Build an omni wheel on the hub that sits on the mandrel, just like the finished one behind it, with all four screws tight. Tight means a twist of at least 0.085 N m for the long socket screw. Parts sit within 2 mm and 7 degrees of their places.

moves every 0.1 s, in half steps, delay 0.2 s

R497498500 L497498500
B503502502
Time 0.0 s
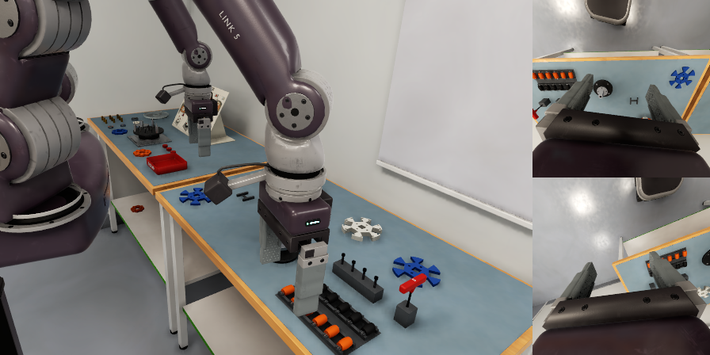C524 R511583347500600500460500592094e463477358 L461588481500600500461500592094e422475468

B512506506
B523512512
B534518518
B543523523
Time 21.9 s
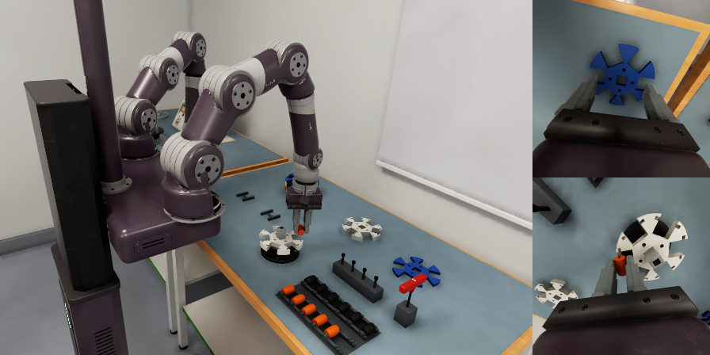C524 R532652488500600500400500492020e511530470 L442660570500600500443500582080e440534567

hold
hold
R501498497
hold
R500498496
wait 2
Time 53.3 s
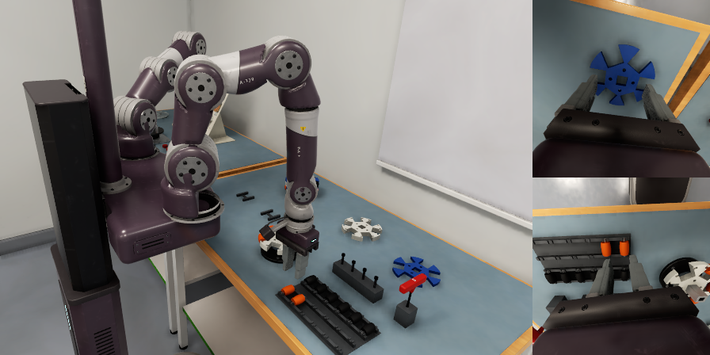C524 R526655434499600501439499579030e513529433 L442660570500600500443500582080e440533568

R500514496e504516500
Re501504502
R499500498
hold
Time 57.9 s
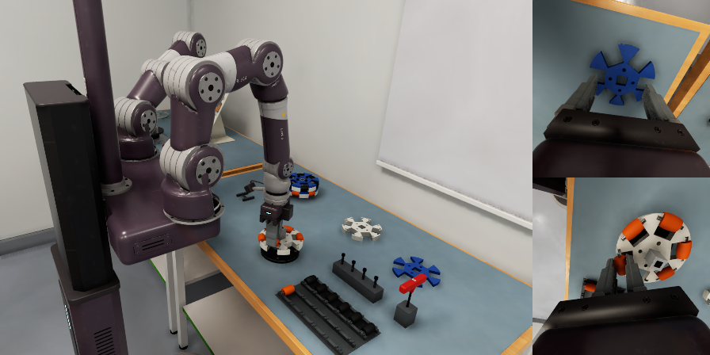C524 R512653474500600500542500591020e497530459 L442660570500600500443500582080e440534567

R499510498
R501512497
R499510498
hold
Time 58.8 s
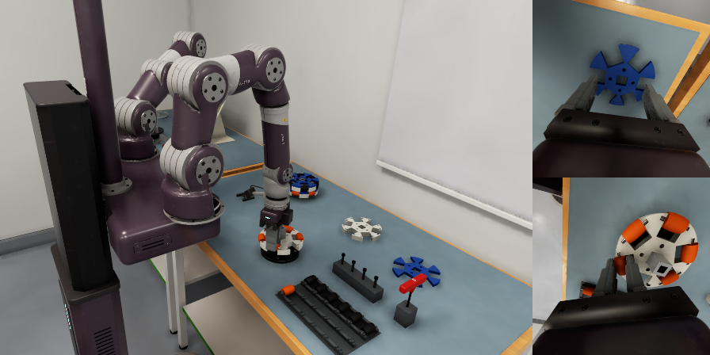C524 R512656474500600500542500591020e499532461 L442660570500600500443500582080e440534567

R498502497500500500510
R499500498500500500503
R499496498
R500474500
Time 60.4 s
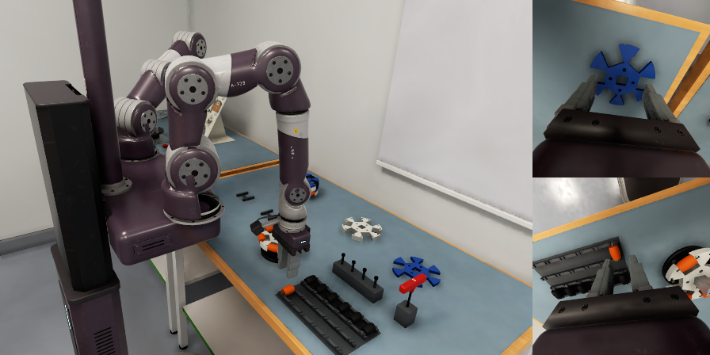C524 R521656441499600501444499583030e507531438 L442660570500600500443500582080e440534567

hold
hold
hold
R500516500
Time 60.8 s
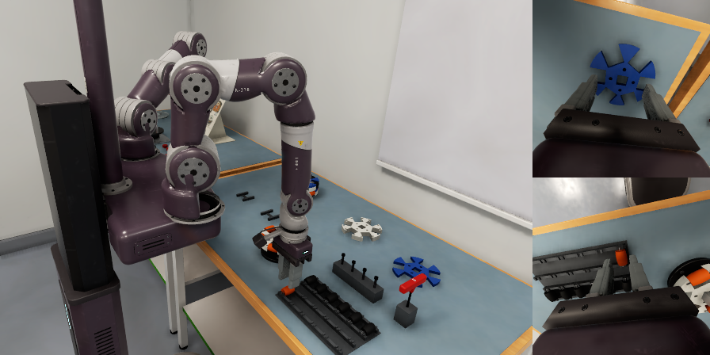C524 R521659440500600500442500581030e508533438 L442660570500600500443500582080e440534568

R500534500e505534501 Le500502500
R499536498e500536500
R498526497e499526498 Le498500497
R498514497
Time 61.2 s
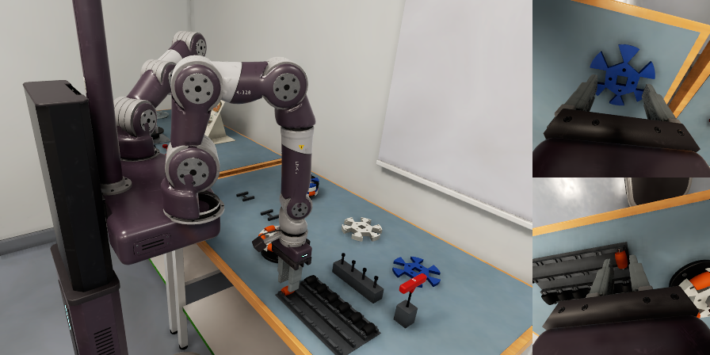C524 R522664441500600500442500581030e509539438 L442660570500600500443500582080e440534567

hold
hold
R500498500500500500470
hold
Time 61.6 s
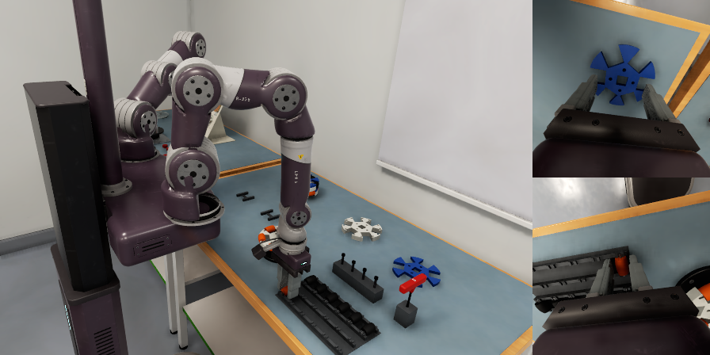C524 R522667440500600500442500581030e509541438 L442660570500600500443500582080e440534567

hold
hold
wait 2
R499480498
R498458501
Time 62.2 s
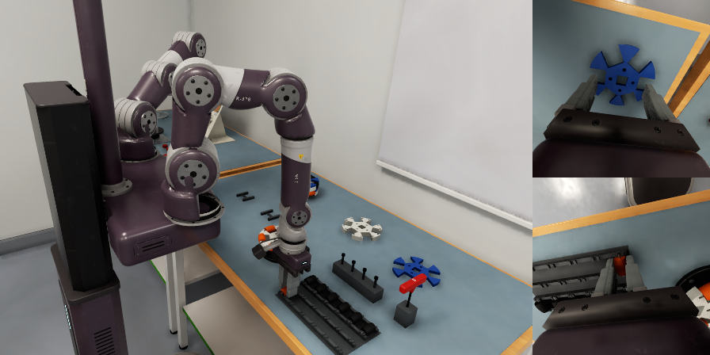C524 R522667440500600500442500581020e509541438 L442660570500600500443500582080e440534567

R499442510
R500436525
R508438558
R512444590e481462548
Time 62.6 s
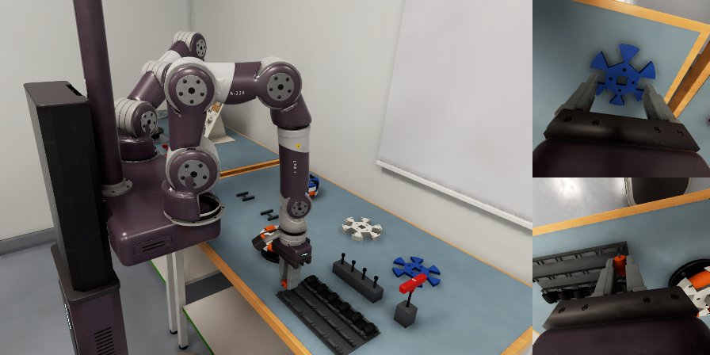C524 R522657442500600500442500582020e503531438 L442660570500600500443500582080e440534567

R513460612e492476560 Le503500505
R514478618
R510504602
R508520578
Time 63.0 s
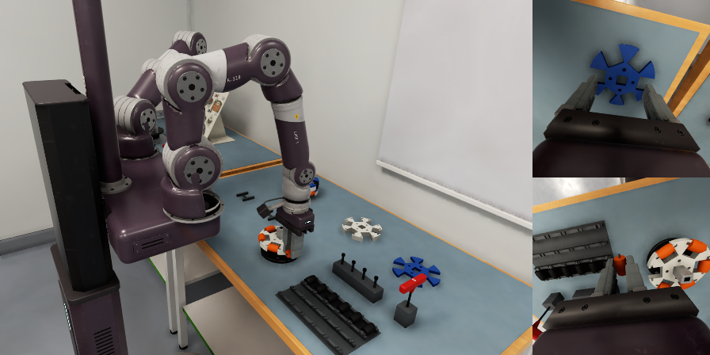C524 R524647462500600498442501582020e500526450 L442660570500600500443500582080e441534568

R504526544
R502522515
R498514501
hold
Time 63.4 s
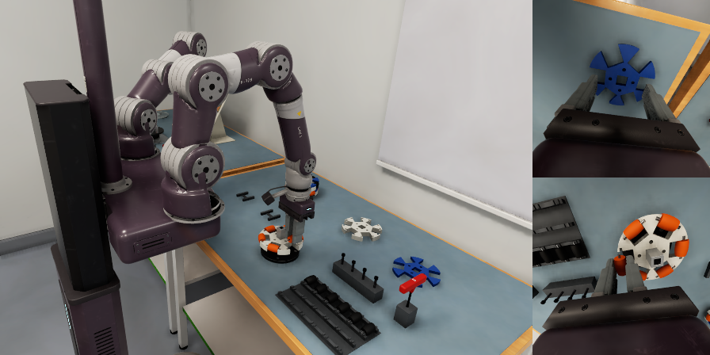C524 R526651476500600499442500581020e502531457 L442660570500600500443500582080e440533568

hold
hold
hold
hold
hold
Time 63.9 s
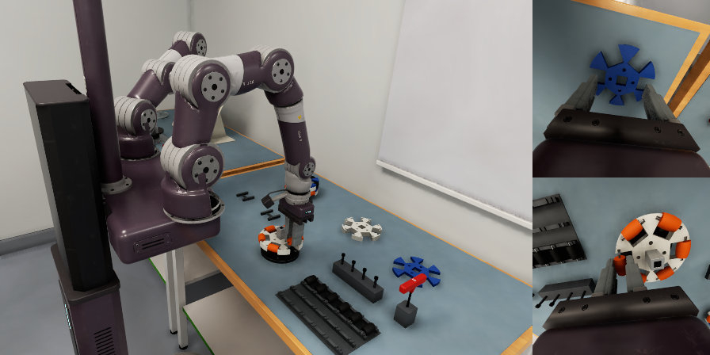C524 R526652476500600500442500581020e503532458 L442660570500600500443500582080e440533568

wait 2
R501502497
R501506497500498500500
R499506498
R499506498
R498512497
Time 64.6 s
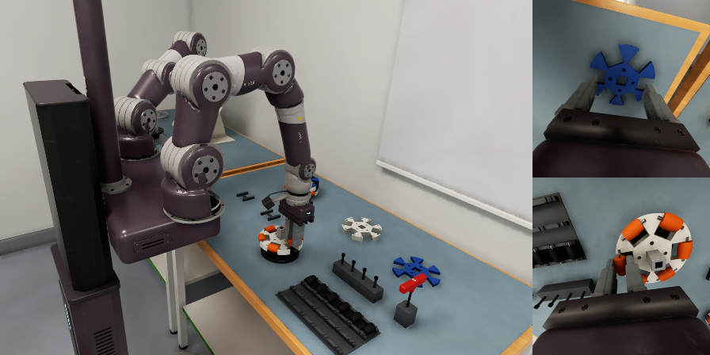C524 R526654476500600500441500581020e503533458 L442660570500600500443500582080e440533568

R498514497
R499508498
R499502498
hold
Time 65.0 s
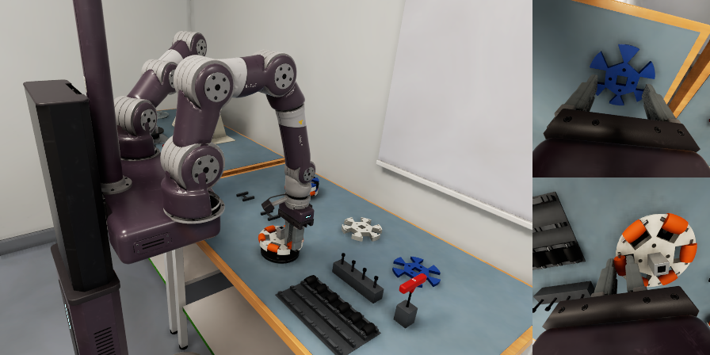C524 R526656476500600500441500581020e504535459 L442660570500600500443500582080e440533568

hold
R499506498
R499512498
R499510498
hold
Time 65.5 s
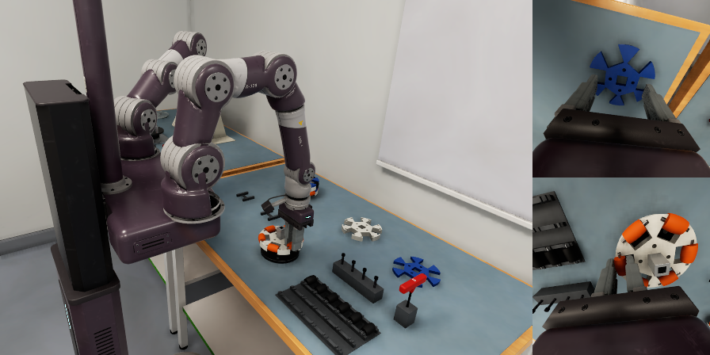C524 R526657476500600500441500581020e505536459 L442660570500600500443500582080e440533568

hold
R499498498502500499510
R499498498500500500503
R499494498 L499502498
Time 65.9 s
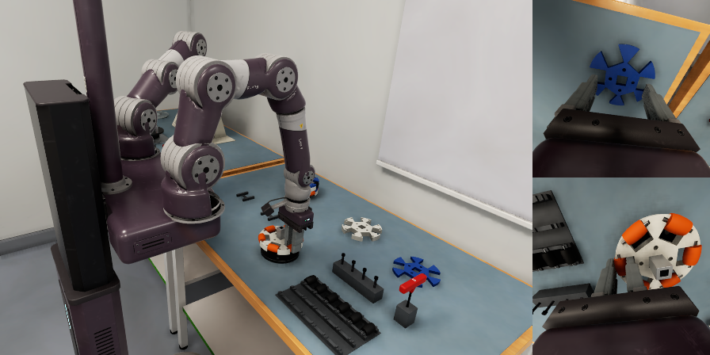C524 R526658476500600500441500581029e505536459 L442660570500600500443500582080e440533568

R500474500 L499520503
R501454495 L499536503
R513456474 L501538502
R528466452500500500500 L499530498
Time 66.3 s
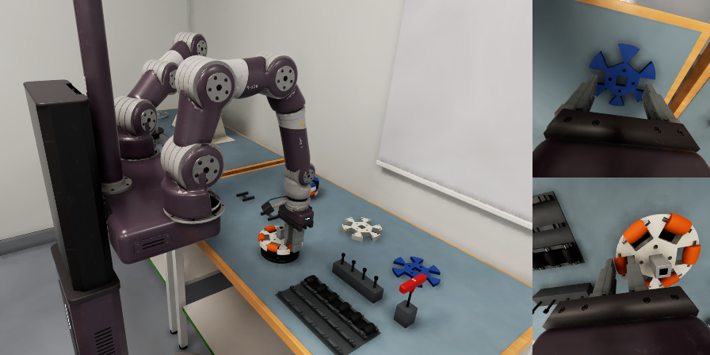C524 R526654476500600500441500581023e503532458 L442663570500600500443500582080e441538570

R546466428 L501516497
R556460408
R561456401500502500500
R560456399 L498498497500500500460
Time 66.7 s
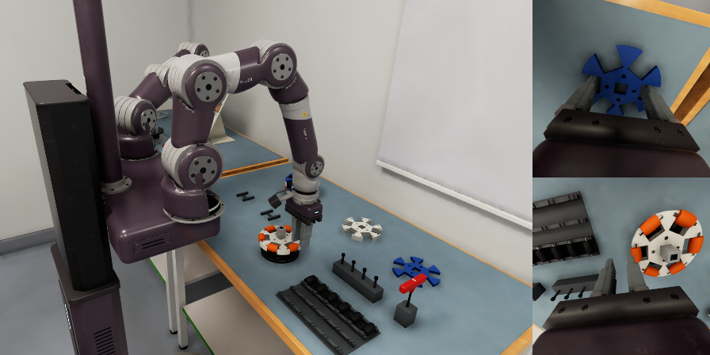C524 R533646464500600500441499581023e505527447 L442669571500600500443500582080e442542572

R560456399 L497498499500500500460
R559458402 L499498498500500500460
R553462415497502499500 L499498498500500500490
R543470430 L499498498500500500490
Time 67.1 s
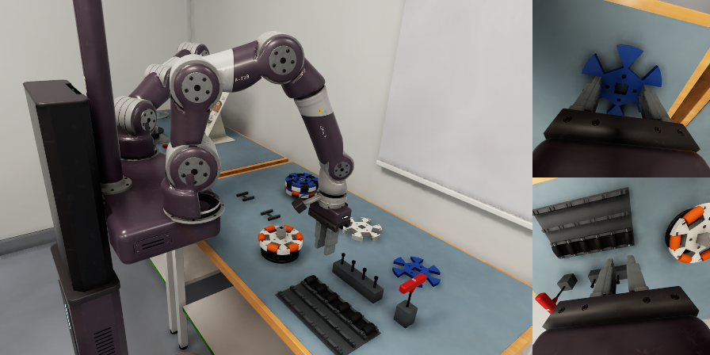C524 R548636441500600501442499581023e507523435 L442669570500600500443500582066e442542572

R528480452 L500498500500500500490
R515488470
R505494485
hold
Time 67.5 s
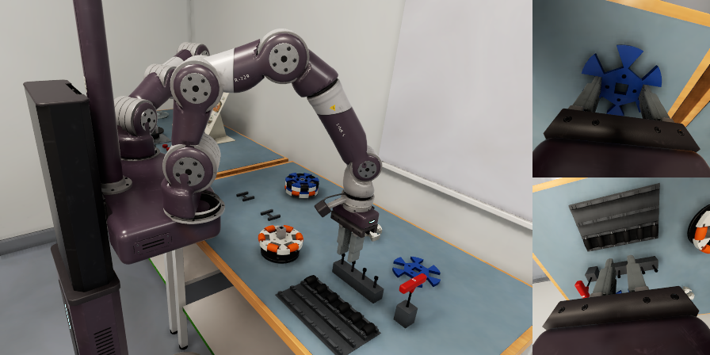C524 R554632431500600501443499582023e509522429 L442669570500600500443500582066e442542572

hold
hold
L497480499
L501462495
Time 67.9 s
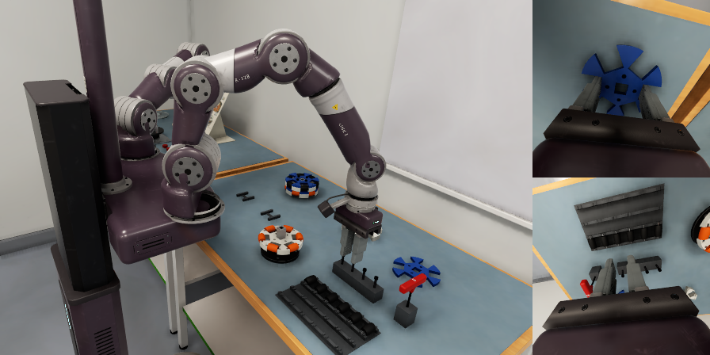C524 R555631430500600500443500582023e509522429 L442669570500600500443500582066e442542572

L520462475
L543472450
L564472427
L579470413
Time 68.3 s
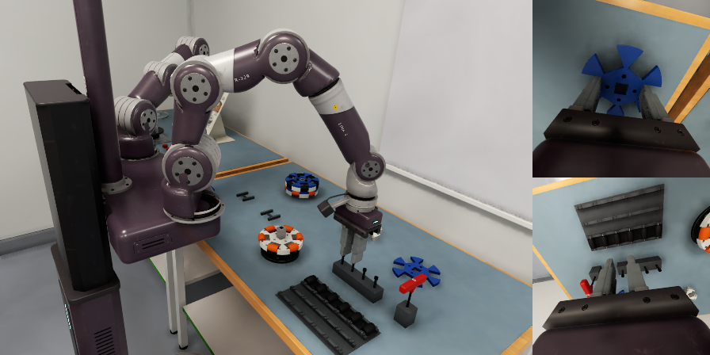C524 R555631430500600500443500582023e509522429 L445663567500600500443500582066e447536566

L584468406
L583468404
L583468407
L583468407499498498500
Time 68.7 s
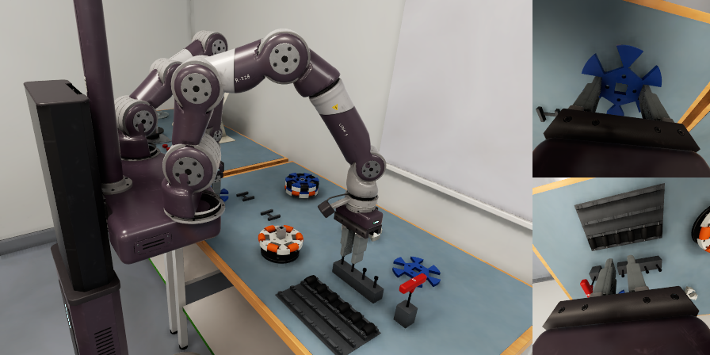C524 R555631430500600500443500582023e509522429 L462657548499600501443499582066e463529545

L585470408e523478395
L586468409499500498500e514482403
L588464408e509484407
L588466404e510490416
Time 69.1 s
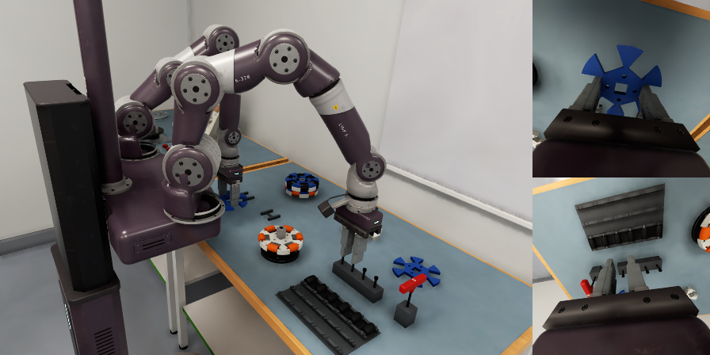C524 R555631430500600500443500582023e508523429 L480651528500600500442500581066e469524523

L585470403e509498426
L586470405e508504433
L586470405497498499500e511512438
L584474406
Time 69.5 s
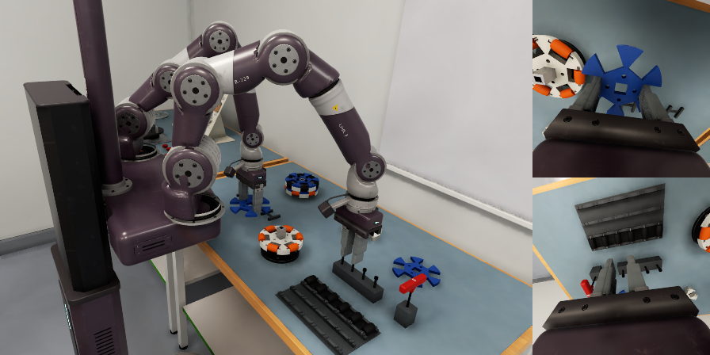C524 R555631429500600500443500582023e508522429 L498644508499600501442499581066e471523506

L574492416
L559510434
L534520462
L513520486
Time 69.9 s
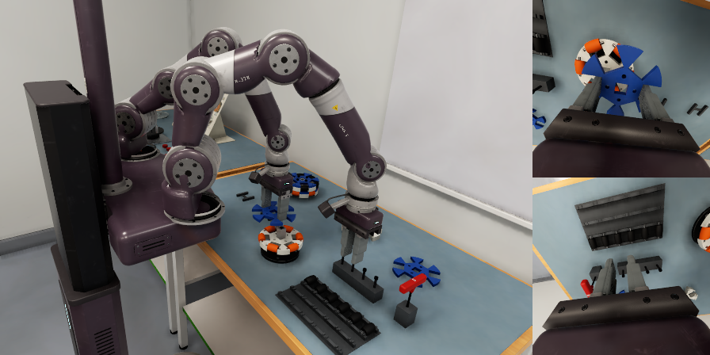C524 R555631429500600500443500582023e508522429 L515641489499600501441499581066e475529495

L502512499
hold
hold
hold
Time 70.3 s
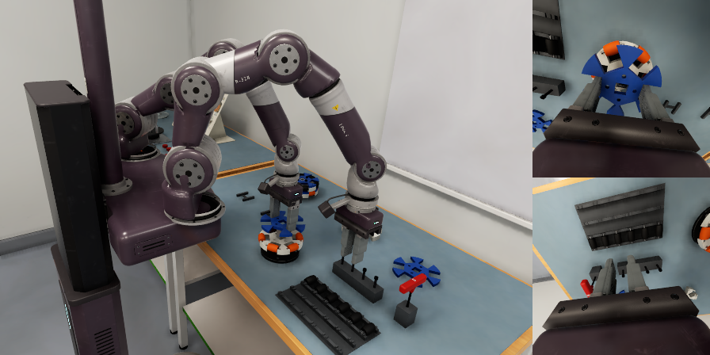C524 R555631430500600500443500582023e508522429 L518645486500600500441500581066e477532494

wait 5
L496500500
L493504499500502500500
L493506499
L496506500
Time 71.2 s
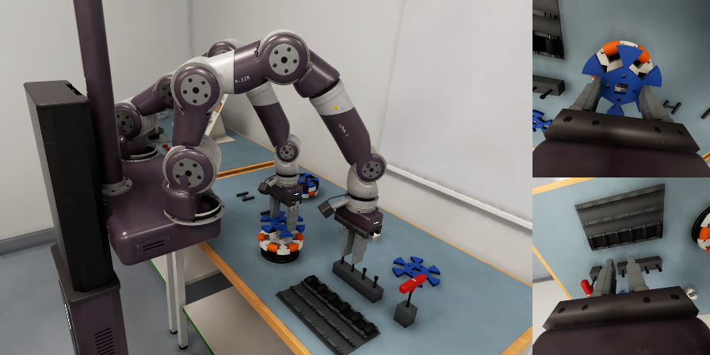C524 R555631429500600500443500582023e508522429 L518645486499600500442500581066e477533494

L498508501
L498510501
L497506502
hold
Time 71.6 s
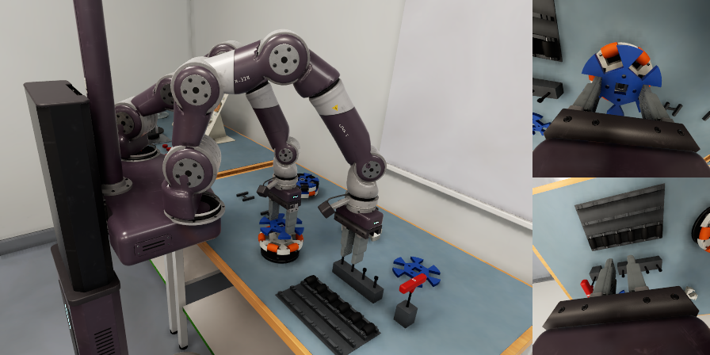C524 R555631429500600500443500582023e508522429 L518647486499600500442500581066e478534494

hold
L497498499
L497502499
L497516499
L498532501
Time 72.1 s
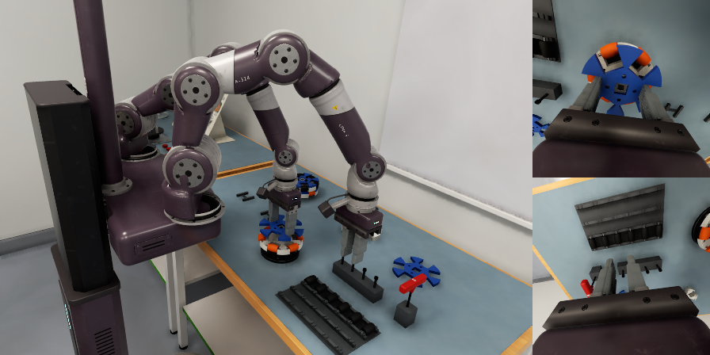C524 R555631429500600500443500582023e508522429 L518648486499600500442500581066e479535494

L498532501
L497522499
L496510500
hold
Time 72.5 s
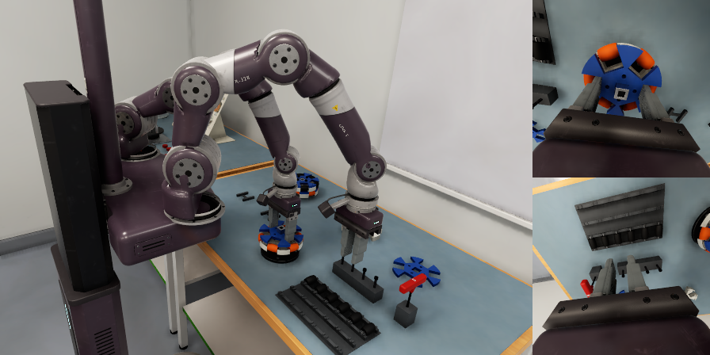C524 R555631429500600500443500582023e508522429 L518654486499600500442500581066e481539494

hold
hold
hold
hold
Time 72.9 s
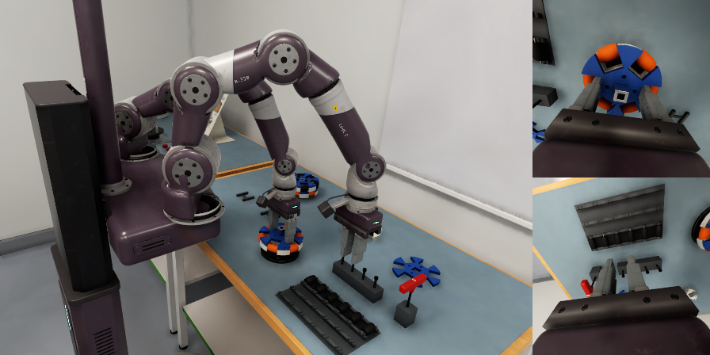C524 R555631429500600500443500582023e508522429 L518655486500600500442500581066e481540494

hold
hold
hold
hold
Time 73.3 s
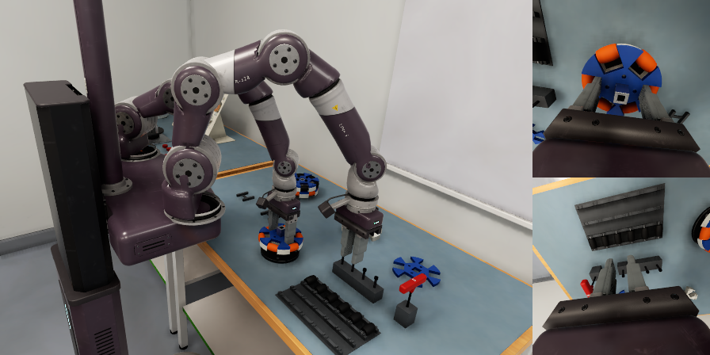C524 R555631429500600500443500582023e508522429 L518655486500600500442500581066e481540494

hold
hold
L497500499500500500510
L497500499500500500504
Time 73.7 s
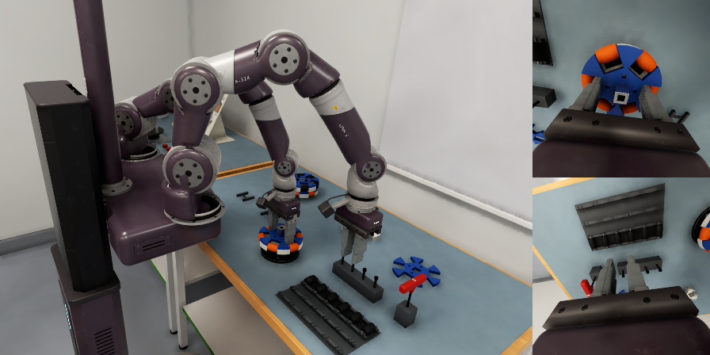C524 R555631429500600500443500582023e508522429 L518655486500600500442500581066e481540494

R499498503500500500540 L497498499
R509504527501496497540 L498484501
R518510556502490496540 L498468501
R529516587503486494517 L498462501
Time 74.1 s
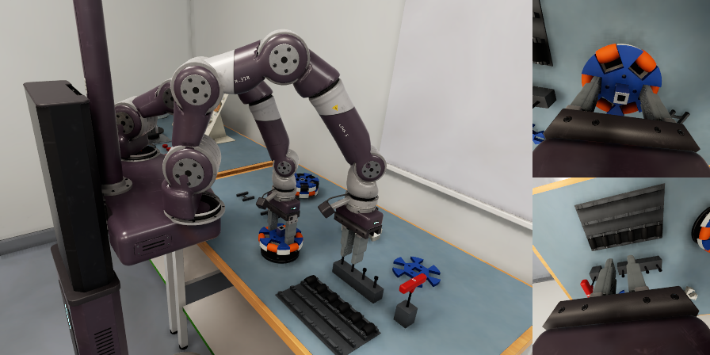C524 R556631430500600500442500582049e509523430 L517655486499600500442499581070e481539494

R537520610505482493500 L495462503
R541522620507480492500 L484460521
R540522622509480492500 L466458542
R540522622509480492500 L446462570
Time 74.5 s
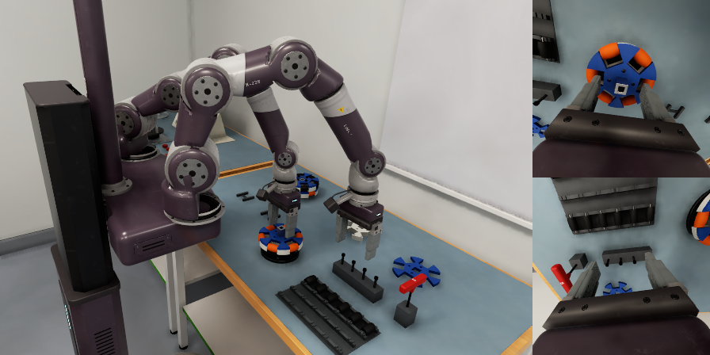C524 R563635450504600503434501575080e515528440 L517647487500600500442500581070e477532495

R540522622509480492500 L427470594
R540522622509480492500 L420474606500502500500
R543522623509480492500 L417476609
R543522623509480492500 L417476609
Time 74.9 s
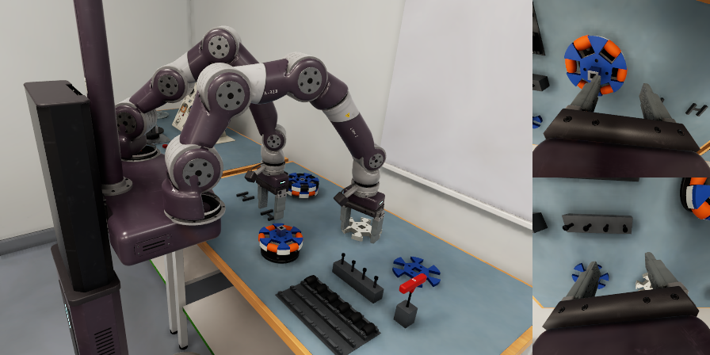C524 R572641475507599509424500565080e521538453 L505640503500600500442501581070e470522507

R542524621509480492500 L416476608
R540526622512480493500 L416476608
R538530619512482493500 L418478607
R531538600508484493500 L424480596
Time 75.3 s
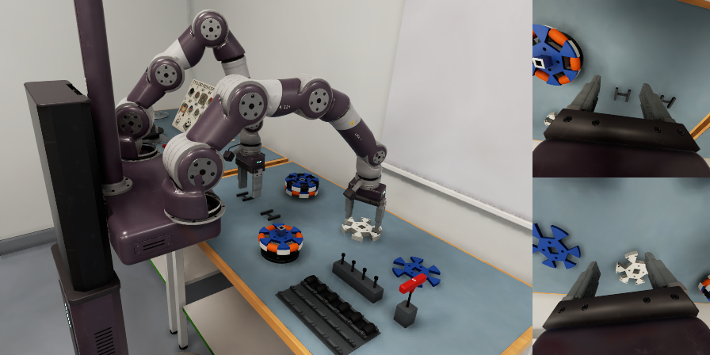C524 R581646501509598515415500553080e526553465 L488635526501600499443501582070e459514522

R523548572507488496500 L434482582
R513542539507494496500 L454488556
R505530513 L472492532
R501514502 L486496515
